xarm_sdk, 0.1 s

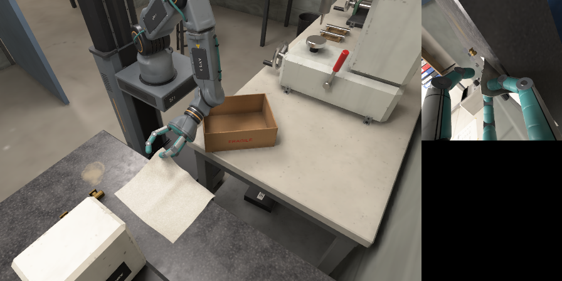R 417 -342 136, -5 -92 -38, 91 11 -40, 23, tips 0 -43 147, 6 -3 133, -8 -3 134. Camera 866 -655 771, -43 53 -73, 80 60 -3
arm.set_servo_cartesian([417.1, -342.0, 136.5, -133.6, 56.4, 138.3])
arm.set_gripper_position(135)
arm.move_thumb(0.0, -42.8, 146.7)
arm.move_index(6.0, -3.0, 132.6)
arm.move_middle(-7.8, -3.1, 133.6)

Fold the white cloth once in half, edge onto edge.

arm.set_servo_cartesian([422.1, -342.9, 143.5, -129.3, 50.9, 144.8])
arm.set_gripper_position(142)
arm.move_thumb(0.0, -43.3, 146.9)
arm.move_index(-7.8, -4.8, 123.0)
arm.move_middle(6.7, -3.8, 124.4)
